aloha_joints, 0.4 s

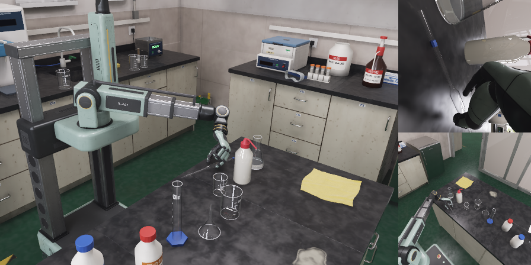R joints -35 83 94 94 -55 -89 39, 601 184 22, -17 -68 -71, 97 -25 0, 23, tips 15 20 124, 15 73 125, 6 43 74, -10 40 66. Torso joints 555. Camera 1317 -868 763, -55 72 -43, 79 61 3
[-0.616, 1.456, 0.094, 0.094, -0.965, -1.546, 0.677, 0.24, 0.015, 0.020, 0.124, 0.015, 0.073, 0.125, 0.006, 0.043, 0.074, -0.010, 0.040, 0.066, 0.555]

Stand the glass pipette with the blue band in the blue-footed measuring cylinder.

[-0.616, 1.436, 0.096, 0.096, -0.965, -1.533, 0.694, 0.24, 0.015, 0.021, 0.124, 0.015, 0.073, 0.125, 0.006, 0.044, 0.074, -0.010, 0.040, 0.067, 0.555]
